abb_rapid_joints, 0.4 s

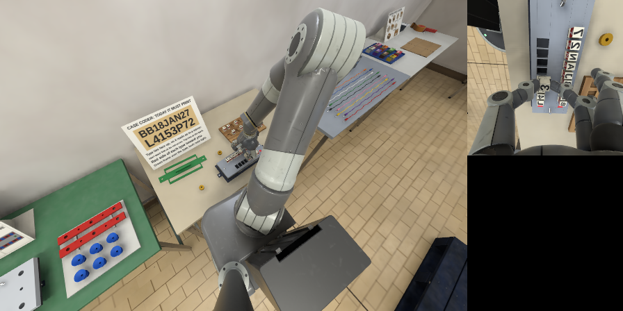R joints 58 27 30 135 -41 27 -13, 384 -186 110, 1 0 -100, 99 13 1, 15, tips 0 -21 175, 30 94 176, 0 17 177, -30 100 174. Torso joints 897. Base. Camera -1 123 872, 46 -26 -85, -50 -87 0
MoveAbsJ [57.9,27.4,30.0,135.1,-41.1,27.4,-13.4], vmax, fine, tool0;
g_MoveTo 14.9;
Set_thumb [0.0,-20.7,175.3];
Set_index [30.3,94.4,176.2];
Set_middle [0.0,17.4,177.2];
Set_ring [-30.3,100.5,174.2];
Set_torso [897.5];
Set_base [0.0,0.0,0.0];

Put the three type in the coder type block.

MoveAbsJ [54.0,29.7,25.7,136.5,-43.6,23.0,-8.4], vmax, fine, tool0;
g_MoveTo 0.5;
Set_thumb [0.0,-13.3,172.7];
Set_index [30.3,94.3,176.8];
Set_middle [0.0,4.6,172.5];
Set_ring [-30.3,98.7,175.1];
Set_base [-0.1,0.0,0.0];
